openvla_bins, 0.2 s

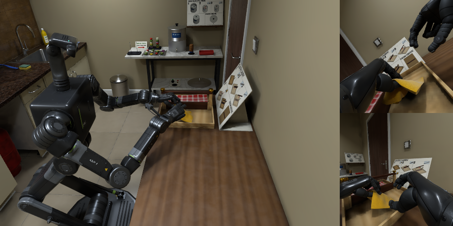R 41 -13 1318, 13 4 99, 77 -63 -8, 41, tips 15 19 125, 24 75 126, 6 75 125, -10 40 66, -21 39 59. L 54 -39 1444, 74 59 32, -67 60 43, 0, tips 14 -37 126, 25 -48 125, 7 -52 127, -10 -43 56, -22 -42 51. Base. Camera 833, -4 -84 -54

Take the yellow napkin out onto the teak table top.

130 126 133 128 128 128 108 128 128 128 128 128 128 128 128 128 128 128 128 128 128 128 129 127 127 128 129 129 0 128 128 128 128 128 128 128 128 128 128 128 128 128 128 128 128 128 128
